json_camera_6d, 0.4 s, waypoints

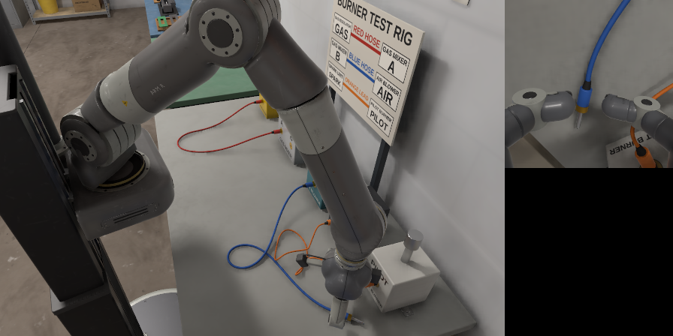R 194 308 809, 2 75 66, 30 -64 71, 23, tips 0 -24 158, 30 125 157, 0 22 160, -30 125 157. Base. Camera 804, -2 -77 -64
{"arm": {"position": [0.194, 0.308, 0.809], "rotation": [-0.955, -0.180, 0.236, 0.296, -0.637, 0.711], "gripper": 0.023, "thumb": [0.000, -0.024, 0.158], "index": [0.030, 0.125, 0.157], "middle": [0.000, 0.022, 0.160], "ring": [-0.030, 0.125, 0.157]}, "base": [0.000, 0.000, 0.000]}

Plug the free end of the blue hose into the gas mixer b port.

{"arm": {"position": [0.196, 0.340, 0.837], "rotation": [-0.955, -0.179, 0.237, 0.296, -0.637, 0.712], "gripper": 0.022, "thumb": [0.000, -0.024, 0.158], "index": [0.030, 0.125, 0.157], "middle": [0.000, 0.021, 0.160], "ring": [-0.030, 0.124, 0.157]}, "base": [0.000, 0.000, 0.000]}
